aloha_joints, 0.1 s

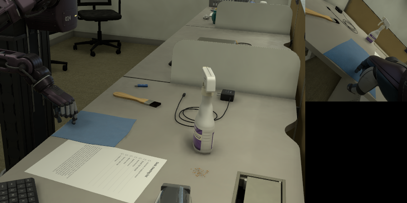R joints -51 48 37 122 55 -46 4, 302 -403 11, 6 0 -100, 100 0 6, 21, tips 13 17 105, 12 64 106, 5 36 62, -8 34 55, -18 33 50. Torso joints 592. Camera 867 -1409 541, -25 89 -38, 96 29 4
[-0.894, 0.843, 0.653, 2.130, 0.961, -0.800, 0.071, 0.26, 0.013, 0.017, 0.105, 0.012, 0.064, 0.106, 0.005, 0.036, 0.062, -0.008, 0.034, 0.055, -0.018, 0.033, 0.050, 0.592]

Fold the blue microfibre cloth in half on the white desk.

[-0.915, 0.673, 0.668, 2.118, 1.030, -0.613, -0.158, 0.24, 0.013, 0.017, 0.105, 0.013, 0.062, 0.105, 0.005, 0.036, 0.062, -0.009, 0.033, 0.055, -0.018, 0.033, 0.050, 0.591]
